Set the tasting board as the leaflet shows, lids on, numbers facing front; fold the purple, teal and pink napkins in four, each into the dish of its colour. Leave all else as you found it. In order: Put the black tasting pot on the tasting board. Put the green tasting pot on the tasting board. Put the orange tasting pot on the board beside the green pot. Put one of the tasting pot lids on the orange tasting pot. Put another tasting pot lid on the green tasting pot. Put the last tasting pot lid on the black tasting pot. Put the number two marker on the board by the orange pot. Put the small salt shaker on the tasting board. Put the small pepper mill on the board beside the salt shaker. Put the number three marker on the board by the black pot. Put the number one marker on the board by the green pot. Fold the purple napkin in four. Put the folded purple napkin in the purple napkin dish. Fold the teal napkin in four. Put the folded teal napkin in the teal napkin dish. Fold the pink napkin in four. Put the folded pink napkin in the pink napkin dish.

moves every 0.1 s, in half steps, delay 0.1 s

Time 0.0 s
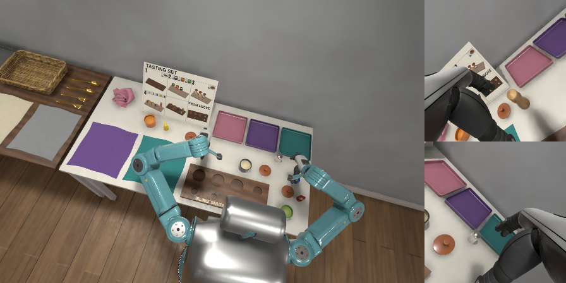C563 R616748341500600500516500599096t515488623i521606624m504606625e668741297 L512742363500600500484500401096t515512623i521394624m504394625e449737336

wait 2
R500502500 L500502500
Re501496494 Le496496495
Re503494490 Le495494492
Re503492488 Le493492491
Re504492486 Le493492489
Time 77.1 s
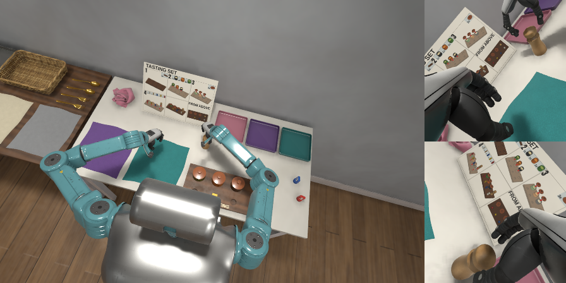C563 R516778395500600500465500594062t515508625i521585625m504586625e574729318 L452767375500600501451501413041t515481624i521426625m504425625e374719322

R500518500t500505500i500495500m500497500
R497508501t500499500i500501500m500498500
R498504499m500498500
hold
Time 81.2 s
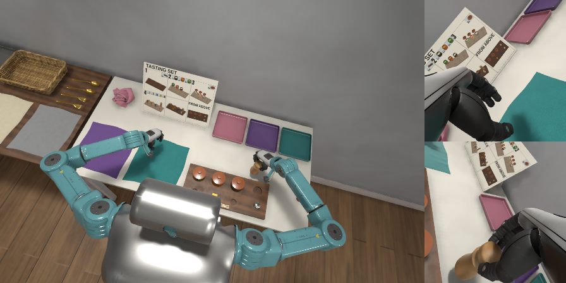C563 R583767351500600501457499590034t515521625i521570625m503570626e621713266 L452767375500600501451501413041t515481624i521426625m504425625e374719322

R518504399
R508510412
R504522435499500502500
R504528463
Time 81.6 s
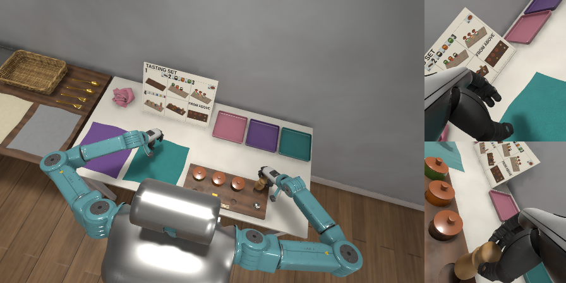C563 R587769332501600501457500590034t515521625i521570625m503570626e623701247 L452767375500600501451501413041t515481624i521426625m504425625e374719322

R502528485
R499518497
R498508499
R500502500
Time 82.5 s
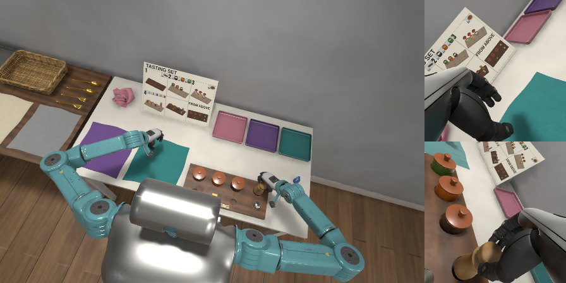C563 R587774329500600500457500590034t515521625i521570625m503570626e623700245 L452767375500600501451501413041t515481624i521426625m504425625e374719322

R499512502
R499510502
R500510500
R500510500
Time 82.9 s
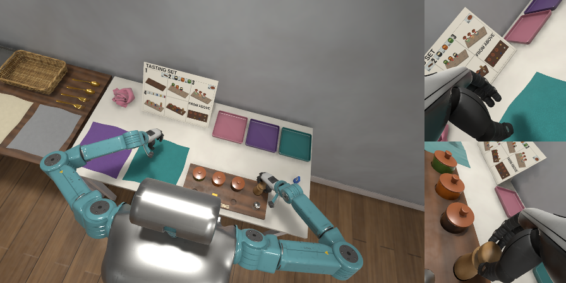C563 R587777329500600500457500590034t515521625i521570625m503570626e623701246 L452767375500600501451501413041t515481624i521426625m504425625e374719322

R500508500
R500504500
hold
hold
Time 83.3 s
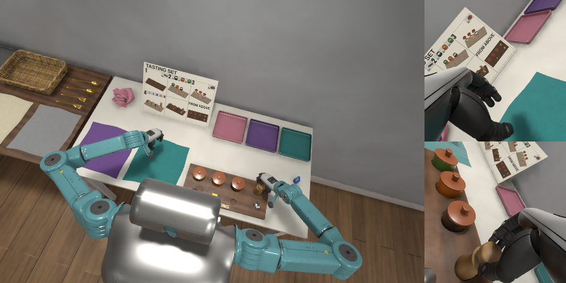C563 R587779329500600500457500590034t515521625i521570625m503570626e623702247 L452767375500600501451501413041t515481624i521426625m504425625e374719322

R500500500t501515497i499490498m501494498
Rt500505499i500497499m500498499
Rt500499500i500501500m500501500
Rt500499500i500501500m500501500
Rt500498500i500502500m500502500
Rt500498500i500502500m500503500
Rt500495500i500506500m500507500
Rt500491500i500511500m500511500
Rt500490500i500512500m500512500
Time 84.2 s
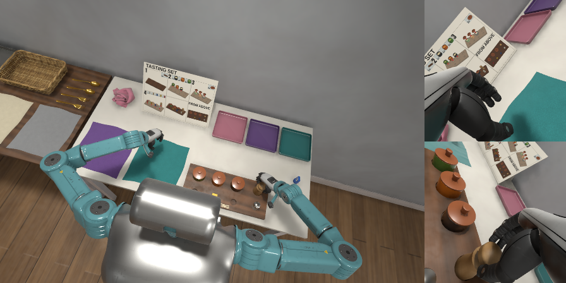C563 R587779329500600500457500590042t515517625i521574626m503574626e623702247 L452767375500600501451501413041t515481624i521426625m504425625e374719322

Rt500493500
Rm501504500
hold
hold
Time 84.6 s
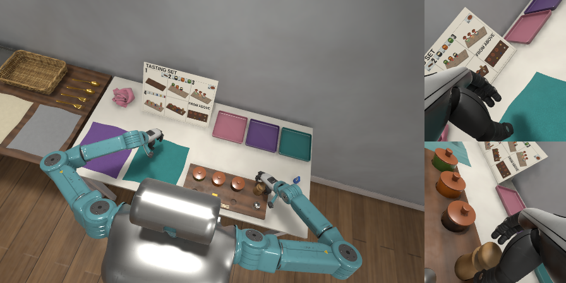C563 R587779329500600500457500590063t515508625i521585626m504586626e623702247 L452767375500600501451501413041t515481624i521426625m504425625e374719322

hold
R500492500
R500480500
R502458501
R508446502
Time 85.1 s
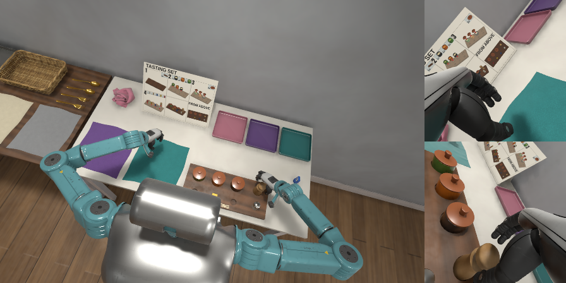C563 R587776329500600500457500590063t515508625i521585626m504586626e623701246 L452767375500600501451501413041t515481624i521426625m504425625e374719322

R538454511500506500500t500504500i500498500m500498500
R570470518500512500500t500501500i500499500m500499500
R591490526500516500500t500503500i500498500m500498500
R598506527500518500500t500506500i500496500m500497500
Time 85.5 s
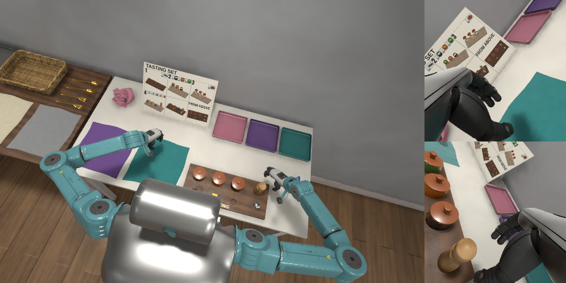C563 R597767332500600500462500593060t515510625i521584626m504585626e622697243 L452767375500600501451501413041t515481624i521426625m504425625e374719322

R599514529500518500500t500501500i500499500m500499500
R601514530500518500500t500505499i500496499m500497499
R601512530500518500500t500498500i500501500m500500499
R600512527500516500500t500499500
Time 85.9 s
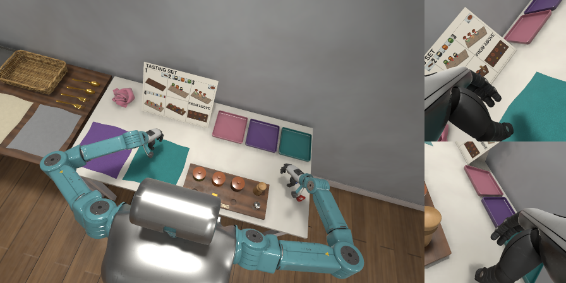C563 R618770338499600500474500597053t515514624i521581625m504582625e623700246 L452767375500600501451501413041t515481624i521426625m504425625e374719322

R600514527499516497500i500502500m500501500
R596516526499518497500i500499500m500500501
R581526525501516498500i500499500
R563538519501510498500m500499500e495526539
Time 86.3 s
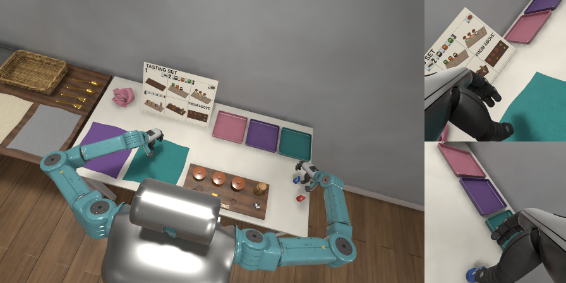C563 R638773344499600500486500599055t515512625i521582625m504583625e623706254 L452767375500600501451501413041t515481624i521426625m504425625e374719322

R540550512501506498500
R519554507
R506546501
R504530500
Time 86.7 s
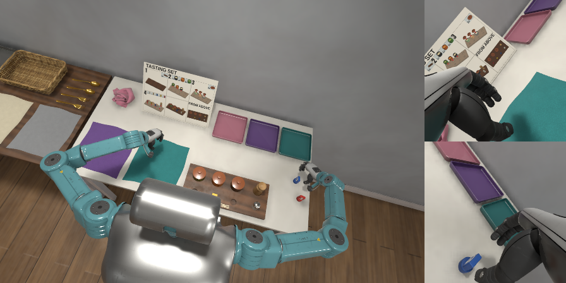C563 R646783346499600500490500599055t515512625i521582625m504582625e622712261 L452767375500600501451501413041t515481624i521426625m504425625e374719322

hold
R500504500
hold
hold
R500502500498502499500
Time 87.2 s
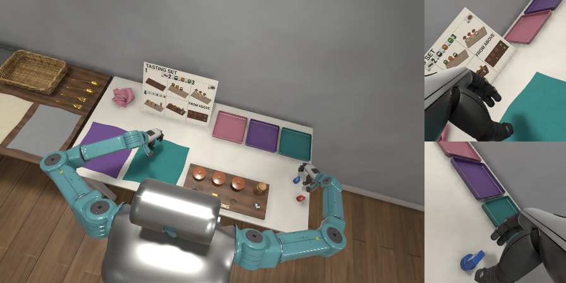C563 R646786346500600500490500600055t515512625i521582625m504582625e621714262 L452767375500600501451501413041t515481624i521426625m504425625e374719322

R499504502500506500500
R496508502500512500500
R497514501500518500500
R499518502500522500500
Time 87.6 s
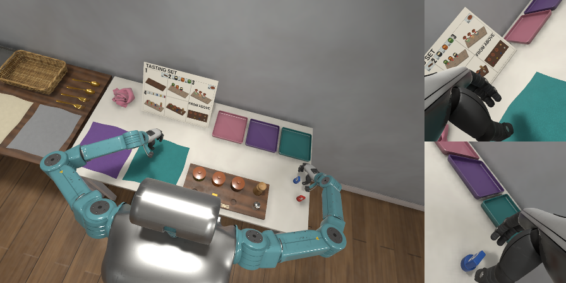C563 R646787346500600500495500600055t515512625i521582625m504582625e621714262 L452767375500600501451501413041t515481624i521426625m504425625e374719322

R498524503500526500500t500503500i500497500m500497500
R496530502500522500500i500498500m500499500
R496534502500516500500t500502500i500498500m500498500
R497532501t500501500i500499500
